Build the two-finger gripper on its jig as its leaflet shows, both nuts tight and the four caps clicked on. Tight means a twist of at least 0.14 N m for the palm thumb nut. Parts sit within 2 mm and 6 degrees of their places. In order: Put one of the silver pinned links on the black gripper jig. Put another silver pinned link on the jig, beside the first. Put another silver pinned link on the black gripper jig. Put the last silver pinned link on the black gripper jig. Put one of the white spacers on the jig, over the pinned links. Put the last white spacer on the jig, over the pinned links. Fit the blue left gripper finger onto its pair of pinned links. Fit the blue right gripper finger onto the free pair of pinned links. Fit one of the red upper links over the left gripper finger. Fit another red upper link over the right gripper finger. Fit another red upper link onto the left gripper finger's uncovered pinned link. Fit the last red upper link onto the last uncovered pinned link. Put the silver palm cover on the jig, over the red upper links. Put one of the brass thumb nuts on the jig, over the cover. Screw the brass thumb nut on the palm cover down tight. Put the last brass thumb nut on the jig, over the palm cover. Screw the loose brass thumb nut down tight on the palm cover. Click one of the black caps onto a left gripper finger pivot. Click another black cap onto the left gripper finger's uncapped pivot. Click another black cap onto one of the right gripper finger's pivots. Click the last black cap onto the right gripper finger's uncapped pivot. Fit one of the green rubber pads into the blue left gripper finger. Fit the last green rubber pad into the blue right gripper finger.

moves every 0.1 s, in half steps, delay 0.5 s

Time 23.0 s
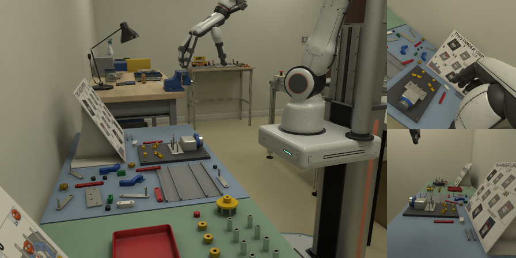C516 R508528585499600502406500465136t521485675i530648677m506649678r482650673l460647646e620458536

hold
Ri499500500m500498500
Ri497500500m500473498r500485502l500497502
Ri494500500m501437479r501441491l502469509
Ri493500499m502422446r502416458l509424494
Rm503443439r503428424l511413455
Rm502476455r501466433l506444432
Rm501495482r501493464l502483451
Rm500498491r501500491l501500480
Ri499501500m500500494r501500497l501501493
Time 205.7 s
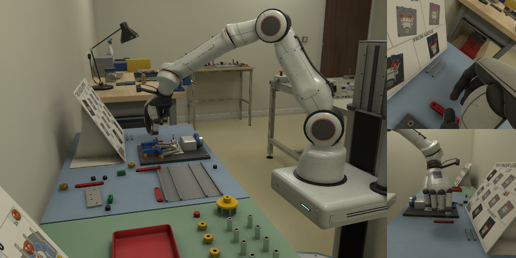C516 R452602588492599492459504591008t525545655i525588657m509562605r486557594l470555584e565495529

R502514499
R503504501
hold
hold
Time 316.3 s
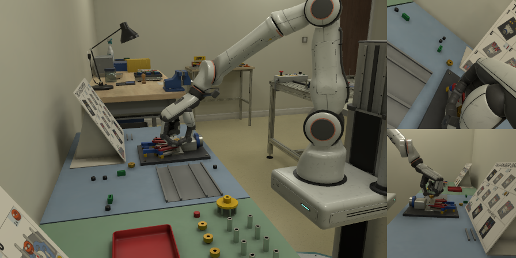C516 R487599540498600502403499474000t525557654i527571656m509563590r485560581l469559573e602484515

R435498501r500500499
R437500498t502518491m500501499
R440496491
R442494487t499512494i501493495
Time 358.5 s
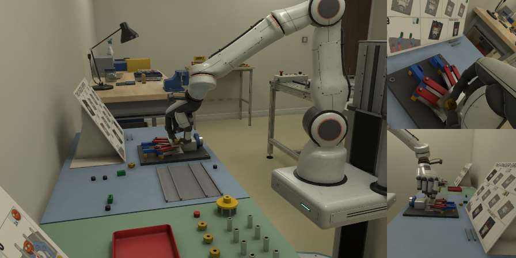C516 R484598546501600502442499581009t518544654i526586656m509564589r486561579l469560572e598484514

Rt501501500m500499507r500500504l500500504
Rt501501500m500499506r500500503l501500502
Ri500499500r500500503l501500502
Rl501499503
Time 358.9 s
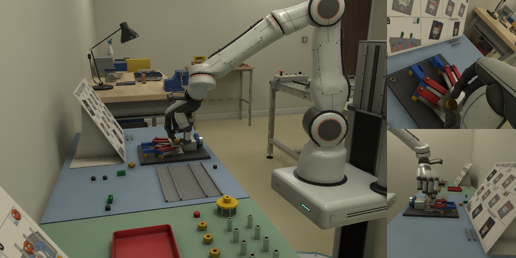C516 R484599546502600502442499582018t522538654i525594655m509563596r486560584l469558577e597484514

Rm500500501r500499502
R501498502500492500500
R501498502500478500500r500499501
R503498501500470500500r500499501
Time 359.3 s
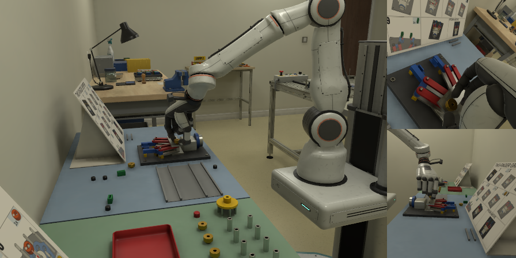C516 R484599546502600502442500582018t524539654i524595656m509562603r486559590l469557582e597484514

R502500499498468501500
R500500500498466501500
R500498500500466500500
R500498500500468500500
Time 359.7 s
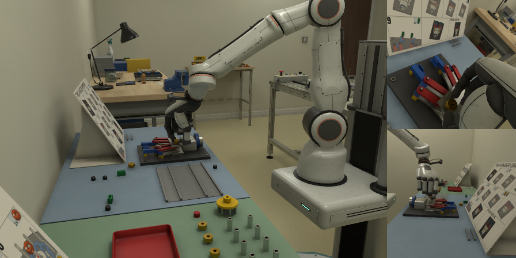C516 R484598546502600502438500579017t524539654i524594656m509562605r486558593l470556584e599484514

R500500500498468501500
R498498501498476501500
hold
hold
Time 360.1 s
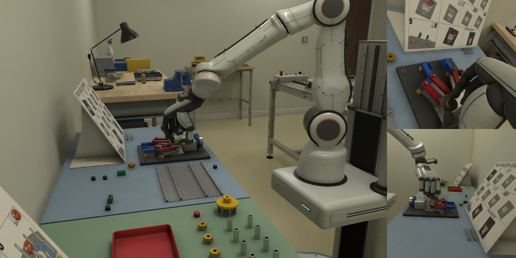C516 R483599546502600502420500560017t524539654i524594656m509562605r486557594l470556585e602484514

hold
Rt500505500i500496500
hold
Ri500495500
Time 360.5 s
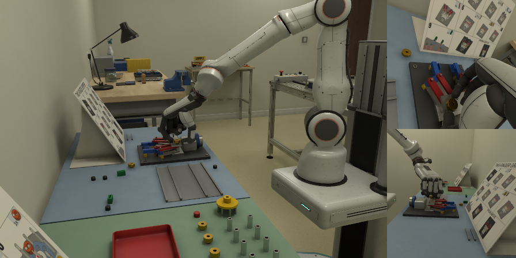C516 R483598546501600502410500543017t524539654i524594656m509562605r486557594l470556585e603484514

Rt500502500i500495500
Rt500497500i501495500
Ri501495500
Rt500499500i500499500
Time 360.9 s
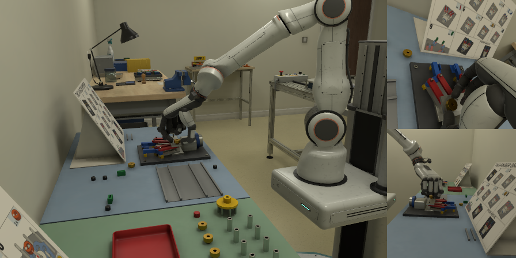C516 R483599546501600502410500543014t524541655i524592656m509562605r486557594l470556585e603484514

Rt501508498i501494497m500500498r500500498l500500498
R503500501t502515494i502488493m500499495r500500496l501500496
Rt502518492i503484491r500500496
Rt502515493i503485492m500500495r500500496l501501496
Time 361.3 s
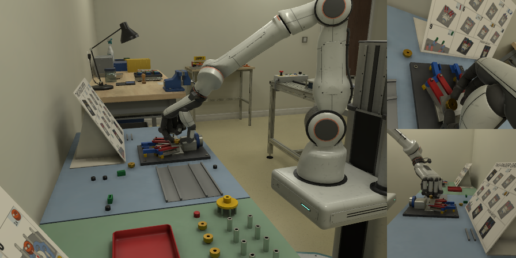C516 R483598546501600502410500543010t524542655i525587657m509562605r486557594l470556585e603484514

Rt502516494i503484493m500500495r500500496l501501496
Rr500500496
Rm500500496r500501496l500501497
Rm500500496r500501496l500501497
hold
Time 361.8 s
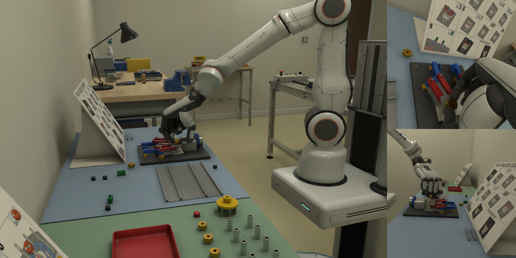C516 R483599546501600502410500544006t525546653i525585655m509561601r486557590l470556581e603484514

Ri503484492m500501496r499501496l500501497
R502500499500508500500
R501500497500522500500
R501500497500532500500m500502498r500502498l500501499
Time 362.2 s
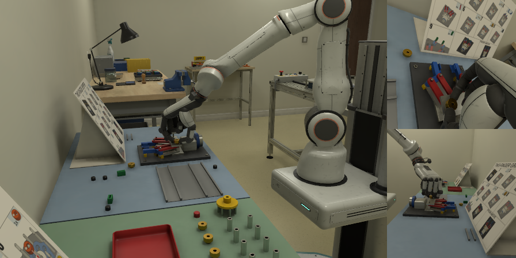C516 R483599546501600502410500543006t525546654i526585656m509561596r486557586l470557577e603484514

R501500497500534500500
R501498497500534500500
R499498498502534499500r499502499
R499498498502534499500
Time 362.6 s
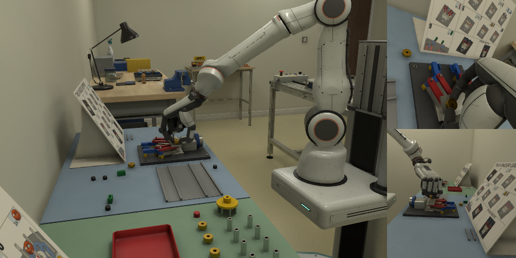C516 R483599546501600502412500547006t524546654i526585656m509562591r486558581l469559573e603484514

R498498497502534499500
R496498498502534499500
R498498497502534499500
R499498498500534500500t506516493
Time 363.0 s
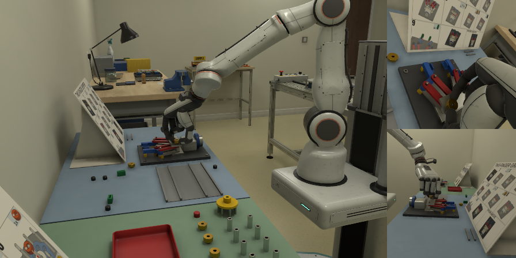C516 R483599546501600501427500568007t521546654i526585656m509564589r486560580l469560573e600484514

R497498499500534500500
R499498498499526498500
R500498500501512497500t508517493
Rt504514495i502487494
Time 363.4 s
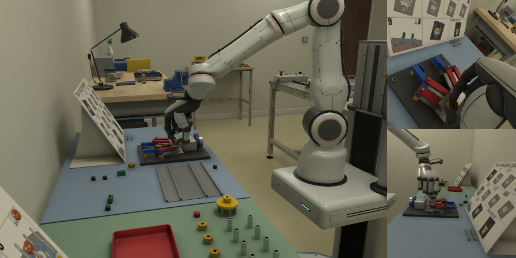C516 R483599546501600501447500585007t521546654i526584656m509564589r485561579l469560572e595484514

Rt504515494i502486493
Rt503515494i502487493
Rt501507497i500493497
Rt500500499i500499500
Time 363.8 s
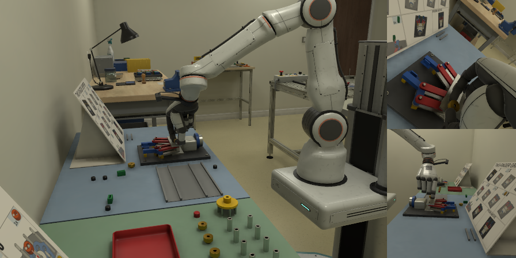C516 R483599545502600501465500594006t524547653i526584656m509564589r485561579l469560572e590485514

Rt500499500i500501500
Rt500499500i500501500
Rt500498500i500502500
Rt500497500i500503499
Rt500493500i499509499m500498507r500499502l500500503
Ri498509500m500499508r500497509l501497507
Rt499498501i498505501m500499508r500498506l502495507
Rm499500509r500499504l501497507
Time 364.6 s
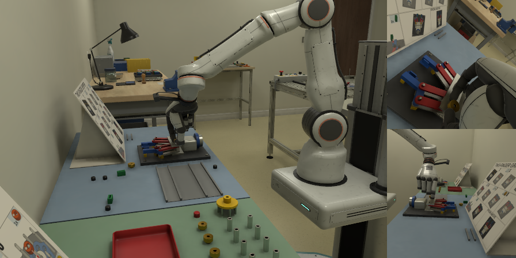C516 R483598546502600501465500594009t525544654i526586656m509564589r485561579l469560572e590485514

Rm499499508r501498505l500500504
Rl500501504
Rm500500503r500498504
Rr500500503
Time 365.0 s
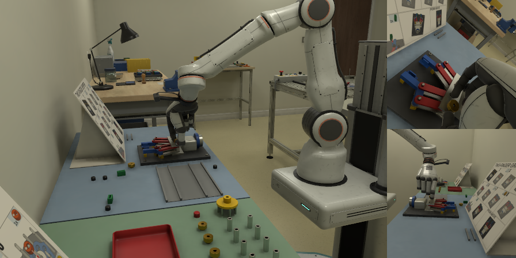C516 R483598546502600501465500594019t525538654i525594656m509563596r486558585l469558577e590485514

Rl501499501
R500486500r500501502
R500466500
R481462489499502503500
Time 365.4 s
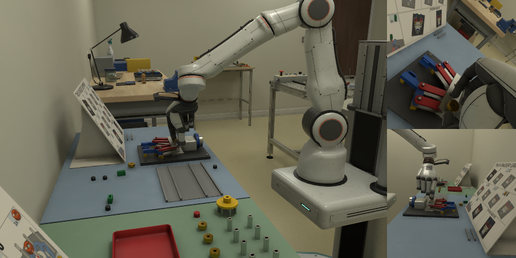C516 R483598546502600501465500594017t524539655i524594657m509562604r486556591l469556583e590485514

R452474473499504503500
R420498456498506501500
R401516442499506503500
R398526432498506504500
R402528428499506506500
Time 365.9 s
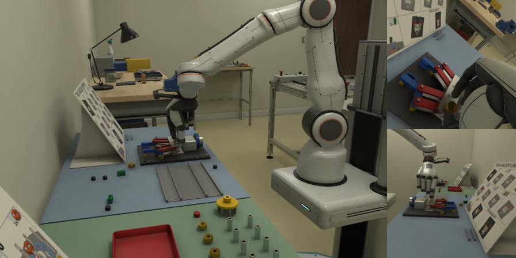C516 R483594545502600501466500594017t524539655i524594657m509562605r486557593l470555585e591485514

R419528436499504506500
R438526447499504506500
R462520467
R484516486
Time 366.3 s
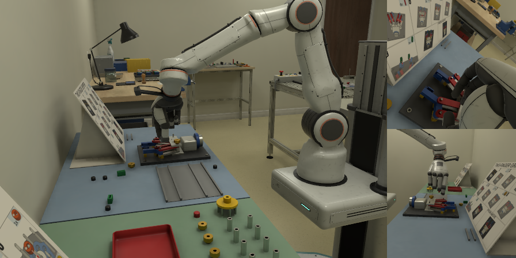C516 R467593537500600501469500595017t524539655i524594657m509562605r486557594l470555585e578488512

R498508497
R503502501
R503500501498500501500
R501498502
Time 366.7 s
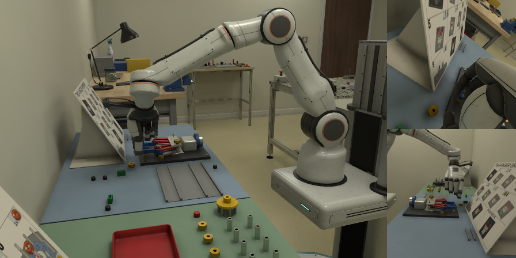C516 R449600523498600500474499596017t524539655i524594657m509562605r486557594l470555585e559497506

hold
R501506502
R501520502
R501532502
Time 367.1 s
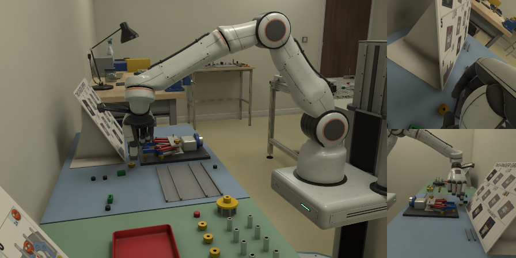C516 R447602521497600500474499596017t524539655i524594657m509562605r486557594l470555585e557499505

R503536501
R503530501
R503516501
R501506502
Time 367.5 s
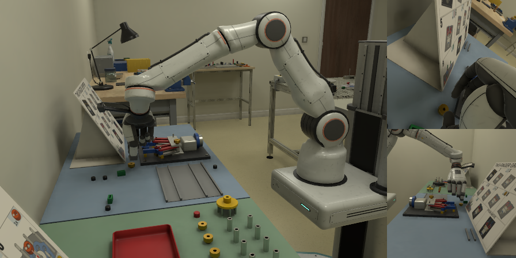C516 R447604521497600499474500597017t524539655i524594657m509562605r486557594l470555585e556499505

R501502502
hold
hold
hold
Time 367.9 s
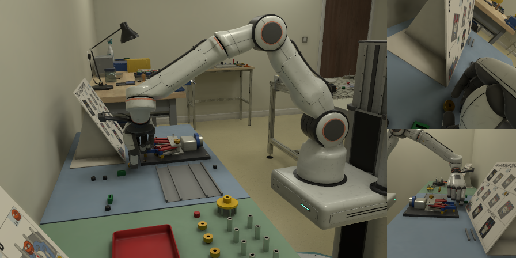C516 R447611521497600499474500597017t524539655i524594657m509562605r486557594l470555585e554501505

hold
Rt500503500i500497500
Rt501505500i501495500
hold
Ri500495500
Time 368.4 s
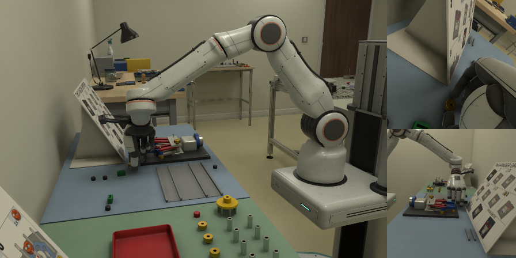C516 R447611521497600499474500597017t524539655i524594657m509562605r486557594l470555585e554501505

Rt500502500i500495500
Ri500495500
Rt500499500i500499500
Rt500503498i501495498m500500499r500501499l500500499
Rt501508496i502491495m500500495r500500496l501500496
Rt501512494i502487493
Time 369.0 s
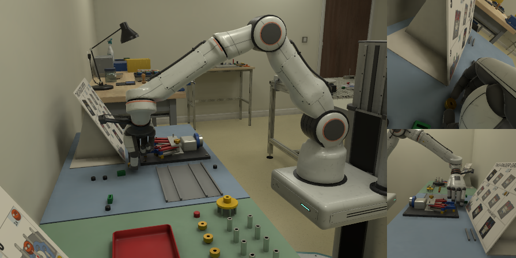C516 R447611521497600499474500597010t525544655i525590657m509562605r486557594l470555585e554501505

R503496501m500500495r500500496l501501496
R503490501t501513495i502488495m500500496r500500496l501501496
R501480502t501512496m500500496r499500496
R500462500m500500496r499501496l500501497
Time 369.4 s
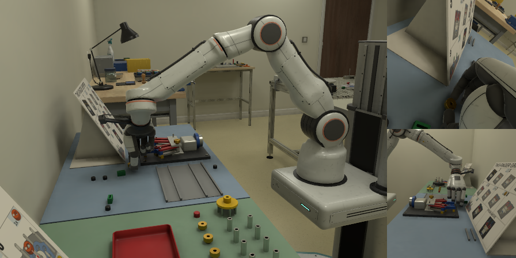C516 R447611521497600499474500597008t524545655i525587657m509562605r486557593l470555584e554501505

R503446505500496500500m500500496r500501496l500501497
R513440525500480500500m500500496r500501496l500501497
R526448548500462500500m500500496r500501496l500501497
R534464564498450501500
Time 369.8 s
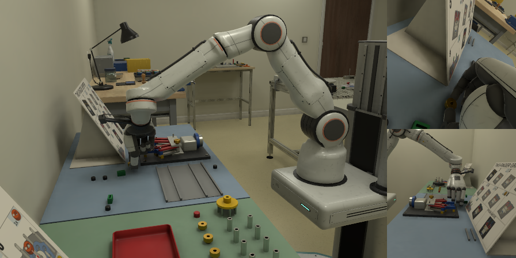C516 R447610521497600499474500597006t524546653i525585656m509562598r487557587l470556579e555500505

R537478569498442501500m500501497r499502498l500501498
R539486568500442500500
R539488565500444500500
R533490552499456503500m500501499r500502499l500501499
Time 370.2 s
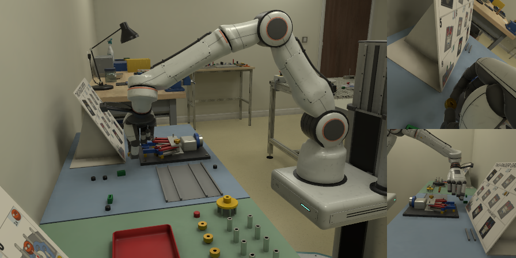C516 R447601523497600500467500594006t524546654i525585656m509562593r486558583l470557575e560496507

R526492540499466503500
R521492534500470500500
R521494534500470500500
R520494532498472501500
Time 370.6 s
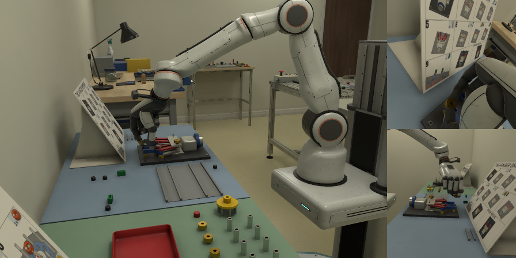C516 R455595539499600498428501569007t524546654i525585656m509563590r486559580l469559573e580487516

R522494531498474501500
R523496528500474500500
R524496527500472500500
R523494528500472500500
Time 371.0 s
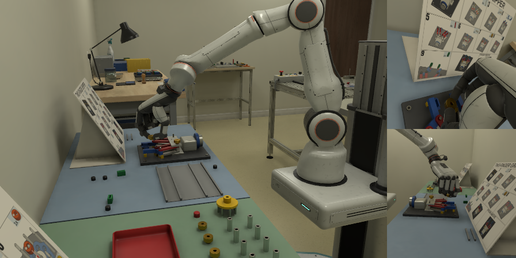C516 R460594547499600498413500549007t524546654i525585656m509564589r486561580l469560572e585486518

R524492530498470501500
R526492533498468501500
R529494534500466500500
R529496531500464500500
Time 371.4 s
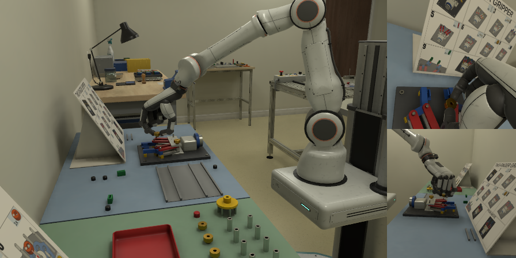C516 R464593553499600498404500529007t524546654i525585656m509564589r486561579l469560572e588486520

R528498529499464498500
R526500526499468498500
R520504516497478499500
R513510509499486498500
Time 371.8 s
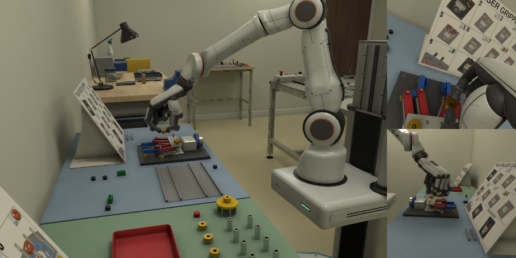C516 R469592559499600497400499507007t524546654i525585656m509564589r486561579l469560572e589486522

R505510504
R502508499499498498500
hold
hold
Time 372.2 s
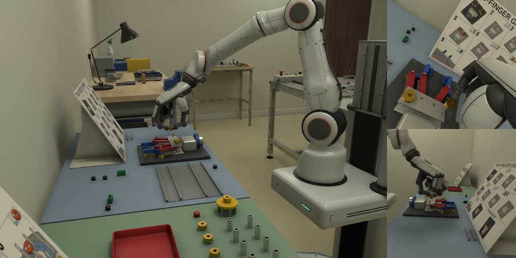C516 R475591566499600498402499478007t524546654i525585656m509564589r486561579l469560572e586487527

hold
R500500500499500498500
R500504500
R500502500497500499500
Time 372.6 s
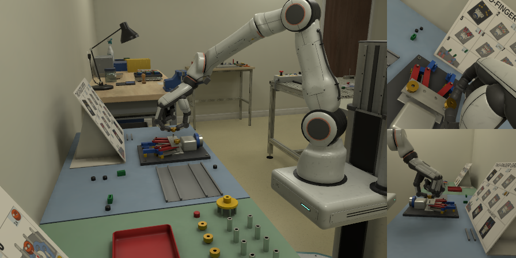C516 R476593567500600497404499474007t524546654i525585656m509564589r486561579l469560572e585487528

hold
Rt502512495
R502500499
hold
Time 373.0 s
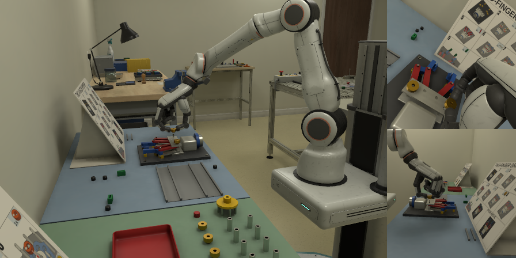C516 R476594567501600496404500474007t524546654i525585656m509564589r486561579l469560572e584488529

R502502499
R502504499
R501504497
R499504498
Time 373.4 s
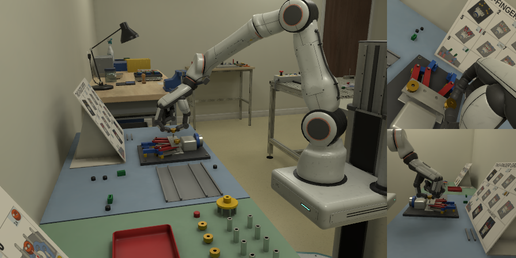C516 R476594567501600495404500474007t525546654i525585656m509564589r486561579l469560572e584488529

R501502502
R502500503
R504500500
hold
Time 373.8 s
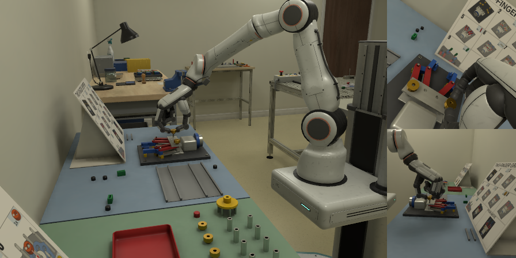C516 R476595567501600495404500474007t525546654i525585656m509564589r486561579l469560572e583488529

R502500496
hold
R501502497
R500504500
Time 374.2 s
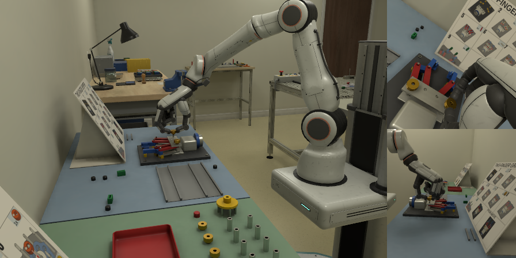C516 R476596567501600495404500474007t525546654i525585656m509564589r486561579l469560572e583488530

hold
hold
R502498499
hold
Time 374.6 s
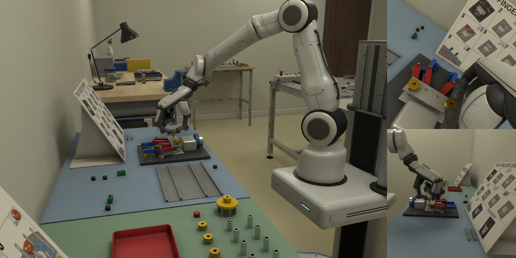C516 R476596567501600495404500474007t525546654i525585656m509564589r486561579l469560572e583488530

hold
R502500499
R502502499
R502502499
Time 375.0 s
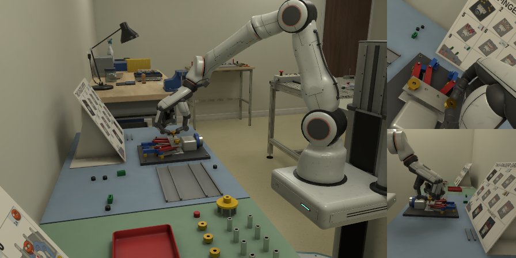C516 R476597567501600495404500474007t525546654i525585656m509564589r486561579l469560572e583488530

hold
hold
Rt502509497i502490495
Rt501503499i501496499
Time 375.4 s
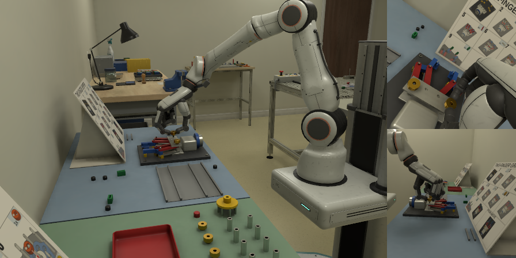C516 R476597567501600495404500474007t525546654i525585656m509564589r486561579l469560572e583488530

Rt500499500i500501500
Rt500499500
R502500499t500498500i500502500
Rt500498499i500502499
Rt500495500i500504499
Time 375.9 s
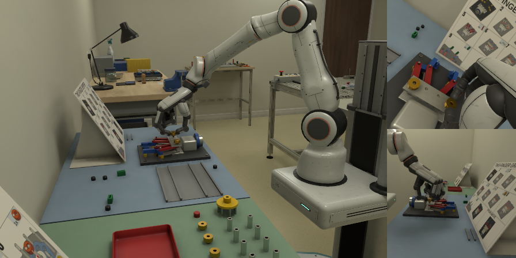C516 R476597567501600495404500474007t525546654i525586656m509564589r486561579l469560572e583488530

Rt500496500i499503500
Rt500499500i499503500m500499505r500499502l500499502
Rt499500500m500498510r500497509l501497507
R501498502i500501500m500498512r500499507l501498505
R499496510508500502500t500500501m500499510r500499504l501498508
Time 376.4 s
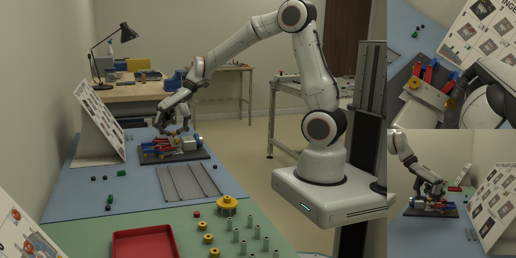C516 R476597567501600495404500474011t525543654i525588657m509564589r486561579l469560572e583488530

R497498521515500505500m500500506r500500503l501499506
R488504526
R483510530m500501502r500500503
R489508519r500500503l501499502
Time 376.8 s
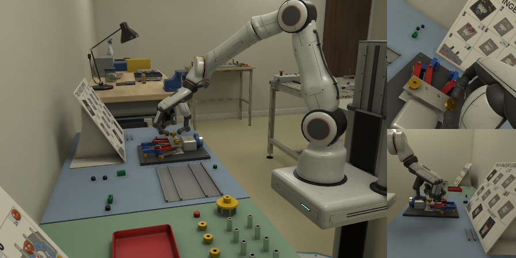C516 R476597567501600495404500474015t525541654i524592656m509562594r486559582l468558574e583488530

Rr500500503
R502498499m500500501
Rr500499502
R496498498t500503500i500498500r500499502
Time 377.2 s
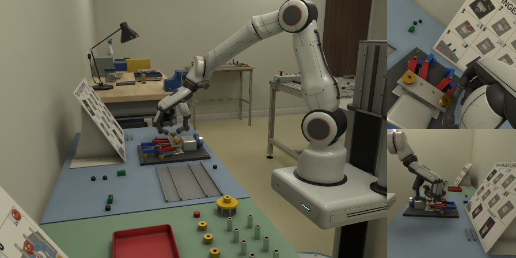C516 R474597571499600502404500474015t525540655i524592656m509561604r486558589l470556583e582488530

R473498487t500505500i501495500
R453500475
R467500467i501495500
R496498464t500502500i500495500
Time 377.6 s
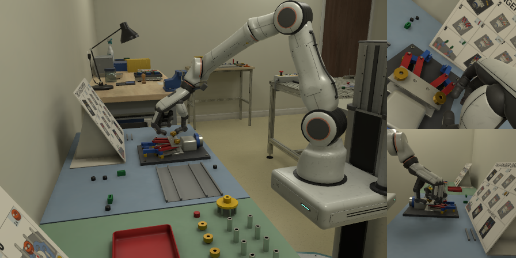C516 R473599574499600502404500474015t525540655i524592656m509562605r486558592l470555585e580489532

R529496482i500495500
R550498501t503503500i500495500
R560498509500502500500t505502501i501495500
R563498510t505502501i501495500
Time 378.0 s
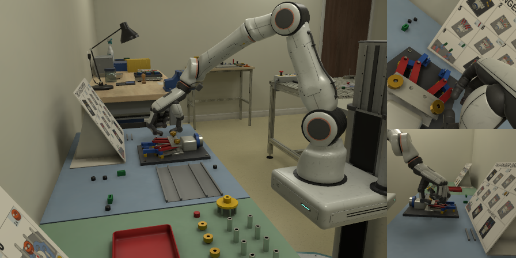C516 R467599571500600501404500474009t525545655i525589656m509562605r486557594l470555585e577491533

R560498512t503504500i500495500
R556502514t501502498i501492496r500500499
R540506515t501508496i503481491m500500496r500500496l500501497
R510502515t502514493i504479488m500499495l501500496
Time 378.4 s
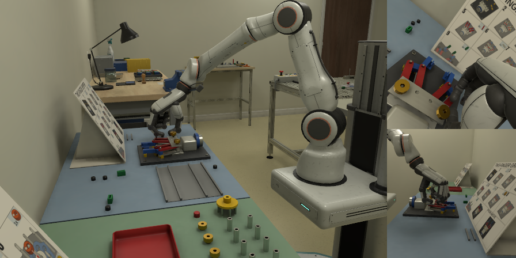C516 R472599569499600502404500473002t520549654i526583657m509562605r486557594l470555585e582488530

R470500505t502515493i503483490r500500496l501501496
R439498489i502489495m500500495r500500496l501501496
R419498478t499496503i499503504m499501505r500500504l500500504
R422496474t499500503i499501504
